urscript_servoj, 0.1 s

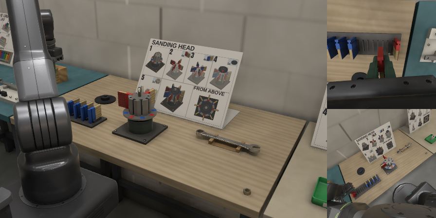R joints -52 47 66 0 66 48, 481 426 151, 1 0 -100, -6 100 0, 11. Torso joints 477. Base. Camera -416 -582 603, 79 44 -42, 49 -87 1
servoj([-0.9004, 0.8275, 1.1559, -0.0024, 1.1507, 0.8364])
rq_move(230)
set_torso([0.477])
set_base([0.000, 0.000, 0.0000])

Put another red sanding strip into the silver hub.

servoj([-0.8799, 0.7906, 1.1964, -0.0043, 1.1561, 0.6509])
rq_move(255)
